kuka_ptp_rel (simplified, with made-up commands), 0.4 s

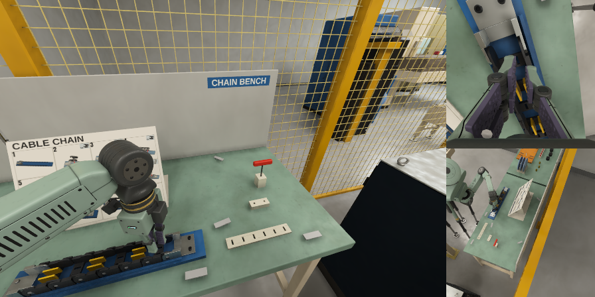R joints -81 104 65 135 61 98 -124, 515 55 83, -3 2 -100, -91 42 4, 11. Torso joints 610. Base. Head -20 31. Camera 241 -31 502, 80 -29 -52, -34 -94 0

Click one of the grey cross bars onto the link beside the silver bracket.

PTP_REL {A1 19.47, A2 0.64, A3 -2.22, A4 3.48, A5 -1.91, A6 -0.89, A7 15.70}
GRIP(18.9)
